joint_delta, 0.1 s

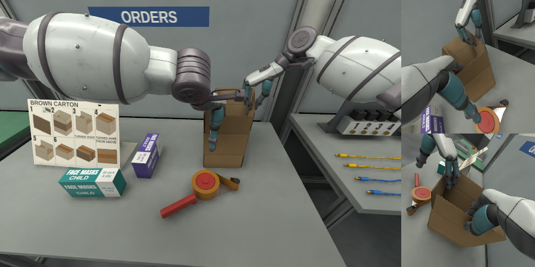R joints 115 46 -70 80 109 -78 -45, 819 -217 264, 0 0 -100, 21 98 0, 0, tips 23 49 153, 31 67 154, 6 66 154. L joints 140 34 -104 121 66 -64 82, 658 -56 245, -3 -10 -99, -96 28 0, 119, tips 21 14 152, 30 -129 154, 6 -131 155. Torso joints 386. Base. Head 0 38. Camera 238 0 569, 79 0 -61, 0 -100 0

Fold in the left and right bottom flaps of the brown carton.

R500500500499500499500501t503528488i498483493m501490495 L498492505475512503481500t500499500i501499500m500500500 B500500500 E501500
